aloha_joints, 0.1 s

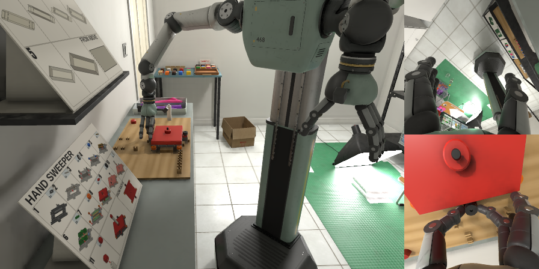R joints 22 88 -65 101 -42 -6 60, 331 -525 869, 9 7 -99, 78 62 11, 20, tips 0 -21 144, 23 78 145, 0 18 147, -23 83 144. L joints -31 133 20 119 -56 23 -125, 455 359 1159, 0 0 -100, 0 -100 0, 126, tips 0 76 145, 23 -74 147, 0 -74 147, -23 -74 147. Torso joints 885. Base. Camera 1032 502 1400, -66 -63 -41, -69 72 0
[-0.536, 2.321, 0.354, 2.072, -0.983, 0.399, -2.181, 1.00, 0.000, 0.076, 0.145, 0.023, -0.074, 0.147, 0.000, -0.074, 0.147, -0.023, -0.074, 0.147, 0.386, 1.541, -1.133, 1.758, -0.738, -0.099, 1.040, 0.16, 0.000, -0.021, 0.144, 0.023, 0.078, 0.145, 0.000, 0.018, 0.147, -0.023, 0.083, 0.144, 0.885, 0.000, 0.000, 0.000]

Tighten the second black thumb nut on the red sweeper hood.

[-0.536, 2.321, 0.354, 2.072, -0.983, 0.399, -2.181, 1.00, 0.000, 0.076, 0.145, 0.023, -0.074, 0.147, 0.000, -0.074, 0.147, -0.023, -0.074, 0.147, 0.394, 1.529, -1.124, 1.734, -0.772, -0.068, 0.794, 0.16, 0.000, -0.020, 0.144, 0.023, 0.078, 0.145, 0.000, 0.018, 0.146, -0.023, 0.082, 0.144, 0.885, 0.000, 0.000, 0.000]
